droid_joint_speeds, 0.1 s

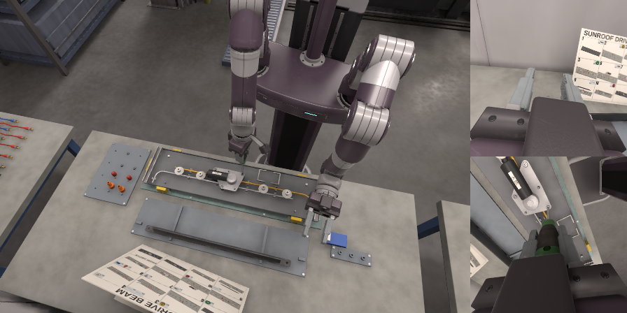R joints -19 13 36 113 -1 19 115, 341 -93 215, 0 -1 -100, -100 9 0, 31. L joints 3 37 66 88 0 -97 0, 506 214 219, 100 6 -7, 6 -100 0, 45. Torso joints 886. Base. Camera 768 104 1015, -44 -24 -87, -43 90 -2

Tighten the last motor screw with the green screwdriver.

[-0.01, -0.02, -0.02, 0.00, -0.03, 0.04, -0.19, 1.00, -0.01, 0.00, 0.00, 0.00, 0.01, 0.00, 0.00, 0.52, 0.000, 0.000, 0.000, 0.00]
